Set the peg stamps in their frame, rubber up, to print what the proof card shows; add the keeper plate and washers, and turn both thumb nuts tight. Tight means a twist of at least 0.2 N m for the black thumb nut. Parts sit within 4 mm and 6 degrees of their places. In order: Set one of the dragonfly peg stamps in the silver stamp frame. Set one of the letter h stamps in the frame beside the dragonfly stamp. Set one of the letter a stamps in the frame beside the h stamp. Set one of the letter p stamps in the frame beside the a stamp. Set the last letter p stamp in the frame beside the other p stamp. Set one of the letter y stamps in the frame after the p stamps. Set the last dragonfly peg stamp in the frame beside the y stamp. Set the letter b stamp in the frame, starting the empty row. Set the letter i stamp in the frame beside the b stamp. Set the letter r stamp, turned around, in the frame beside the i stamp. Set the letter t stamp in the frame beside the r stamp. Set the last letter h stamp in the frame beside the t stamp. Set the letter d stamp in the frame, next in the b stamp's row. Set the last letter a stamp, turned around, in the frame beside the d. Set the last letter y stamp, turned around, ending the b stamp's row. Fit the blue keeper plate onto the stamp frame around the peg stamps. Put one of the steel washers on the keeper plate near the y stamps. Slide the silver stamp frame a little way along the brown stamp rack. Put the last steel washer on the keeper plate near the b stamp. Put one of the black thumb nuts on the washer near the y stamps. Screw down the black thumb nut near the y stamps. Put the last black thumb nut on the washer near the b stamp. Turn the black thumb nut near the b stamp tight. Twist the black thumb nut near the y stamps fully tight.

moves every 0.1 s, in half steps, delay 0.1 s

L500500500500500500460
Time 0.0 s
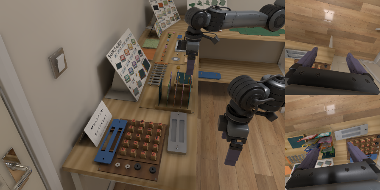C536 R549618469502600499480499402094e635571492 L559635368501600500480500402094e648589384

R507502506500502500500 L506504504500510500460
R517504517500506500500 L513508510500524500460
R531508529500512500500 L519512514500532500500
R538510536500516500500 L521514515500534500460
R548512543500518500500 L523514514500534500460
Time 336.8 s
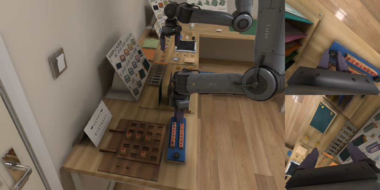C536 R538633558501600498417500445094e624588538 L536677451501600499523499403025e581584385

L501500502500520500500
L501500502500540500505e466494486
L501500502500564500500
L501500502500582500500
L501500502502588499500
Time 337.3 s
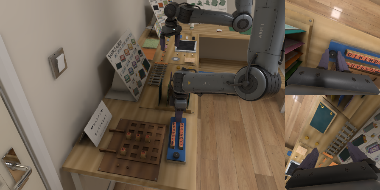C536 R538633558501600498417500445094e624588538 L536677451501600499485499401025e575583383

L500500500502590499500
L501500502500590500500
L501500502500590500500
L500500500500590500500
L500500500500590500500e444478499
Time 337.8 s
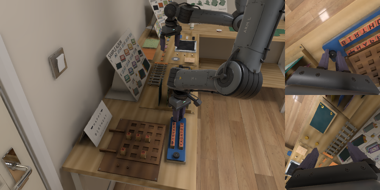C536 R538633558501600498417500445094e624588538 L537677451500600499415500448025e559578380

L500500500500590500500e444478501
L500500500500590500500
L500500500500590500500
L500500500500590500500
L500500500500590500500
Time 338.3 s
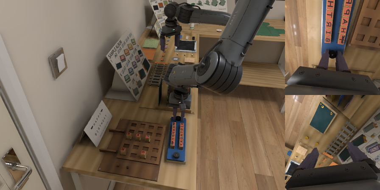C536 R538633558501600498417500445094e624588538 L537677451500600499403500524025e545573381

L500500500500588500500
L497500499500590500500
L498500501500590500500
L498500501500590500500
L498500501500586500500e460478518
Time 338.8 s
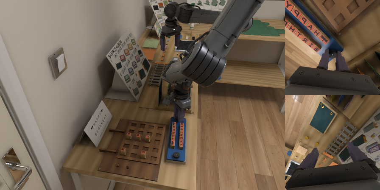C536 R538633558501600498417500445094e624588538 L538677450499600500463500593025e535568383

L498498501500570500500
L498498501500550500500
L498498501500528500500
hold
hold
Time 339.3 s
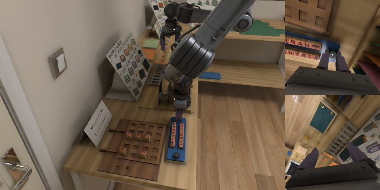C536 R538633558501600498417500445094e624588538 L537677450500600500512500599025e528563387

hold
hold
L500498500501500502515
L500498500500500500511
hold
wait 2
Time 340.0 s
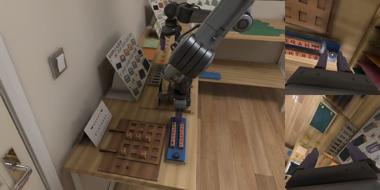C536 R538633558501600498417500445094e624588538 L537677450500600501512499599037e527563387

hold
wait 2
L500500500500488500500
L500502500500468500500
L500502500500442500500
L500500500498418501500
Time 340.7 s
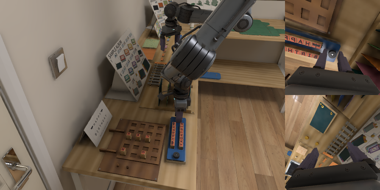C536 R538633558501600498417500445094e624588538 L537677450500600501505499600036e529564386

L500500500498404501500
L501502502501400502500
L500502500500400500500
L500500500500400500500
L498498501500400500500e539518491
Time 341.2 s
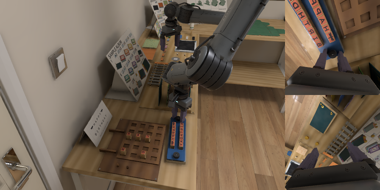C536 R538633558501600498417500445094e624588538 L537677451500600500422500563036e540570382

L500500500500400500500
L500500500500400500500
L502500499500400500500
L500500500500400500500
L500500500500400500500
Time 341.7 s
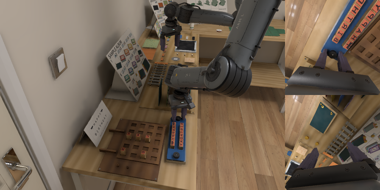C536 R538633558501600498417500445094e624588538 L537677451500600499402500481036e553576380

L500500500498400501500
L501500502498400501500
L501500502501400502500e559514509
L500500500501402502500e559512509
L499500498500412500500e555512513
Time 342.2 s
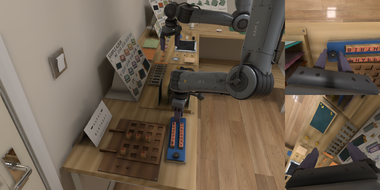C536 R538633558501600498417500445094e624588538 L536677451501600500469500405036e570581382

L500500500500432500500
L498500501500458500500
hold
L500500500499498503500
hold
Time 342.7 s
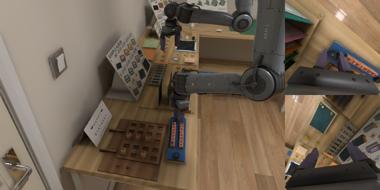C536 R538633558501600498417500445094e624588538 L536677451502600500523500403036e580584385

L500500500500500500500
hold
hold
L502500499500500500464
hold
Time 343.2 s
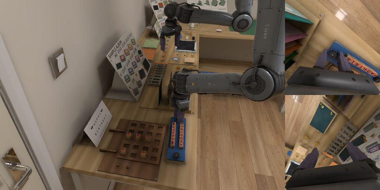C536 R538633558501600498417500445094e624588538 L536677451501600500523500403036e580583384

L500500500
hold
hold
hold
L500500500500514500500
L500500500500536500500
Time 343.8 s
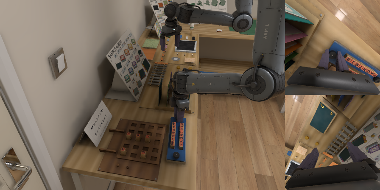C536 R538633558501600498417500445094e624588538 L536677451501600500523500403025e580583384

L500500500500550500500
L500500500500554500500
L500500500500554500500
L500500500500554500500
L500500500500542500500
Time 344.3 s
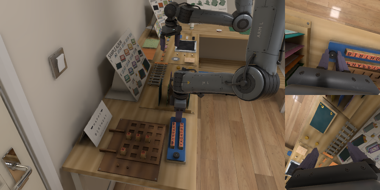C536 R538633558501600498417500445094e624588538 L536677451501600499479500402025e572582382

hold
L500500500500504500500
hold
hold
L500500500500520500500
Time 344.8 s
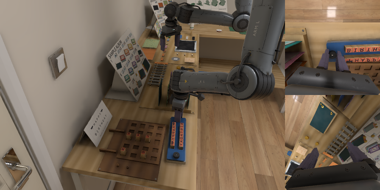C536 R538633558501600498417500445094e624588538 L536677451500600499461500408025e569581381

L501498502500538500500e468492496
L501498502500544500500
L499498503500542500500
L499498503500526500500
hold
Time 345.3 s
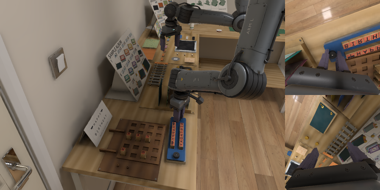C536 R538633558501600498417500445094e624588538 L537677451500600499433500426025e562579380

hold
L501498502500520500500
L501498502500540500500
L499498503500544500500
L499498503500542500500
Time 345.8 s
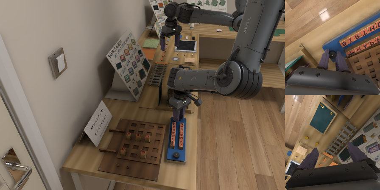C536 R538633558501600498417500445094e624588538 L537677451500600499422500438025e559578380

L501498502500526500500
hold
hold
L499498503500520500500
L499498503500540500500
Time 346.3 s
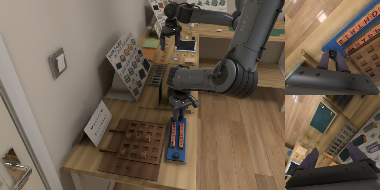C536 R538633558501600498417500445094e624588538 L537677451500600499410500456025e556577380

L499498503500544500500
L499498503500542500500
L499498503500526500500
hold
hold
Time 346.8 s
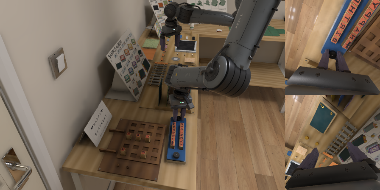C536 R538633558501600498417500445094e624588538 L537677451500600499401500487025e551575380

L499498503502528499500
L499500503502550499500
L499500503500536500500
hold
hold
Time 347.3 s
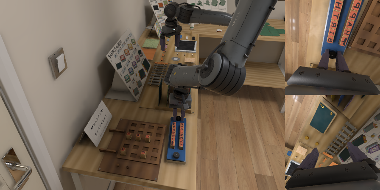C536 R538633558501600498417500445094e624588538 L537677451500600499401500511025e547574380

L499500503500528500500
L499500503500550500500e470486506
L499500503500536500500
hold
hold
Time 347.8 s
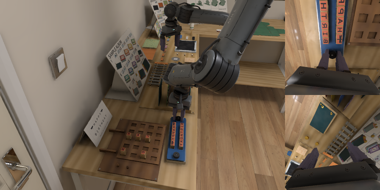C536 R538633558501600498417500445094e624588538 L537677451499600499406500535025e543572381

L499500503500528500500
L499500503502550499500
L499500503500536500500
L499500503500512500500
hold
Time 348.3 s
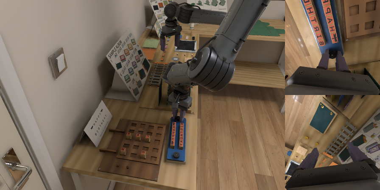C536 R538633558501600498417500445094e624588538 L537677451499600499418500557025e540570382

hold
L499500503500528500500
L499500503500550500500
L499500503500536500500
hold
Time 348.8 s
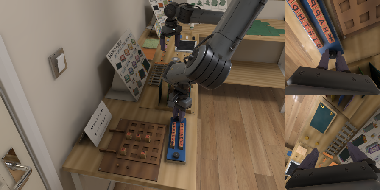C536 R538633558501600498417500445094e624588538 L537677451499600499432500574025e538569382

hold
L499498503500528500500
L501498502500550500500
L501498502500536500500
hold
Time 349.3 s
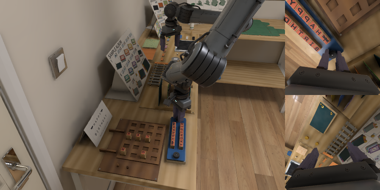C536 R538633558501600498417500445094e624588538 L537677450499600500452500588025e535568383

hold
L501498502502528499500
L501498502502550499500
L499498503500536500500
hold
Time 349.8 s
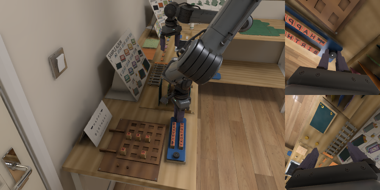C536 R538633558501600498417500445094e624588538 L537677450499600500474500597025e532566384

hold
L499498503500528500500
L499498503500552500500
L499498503500538500500
hold
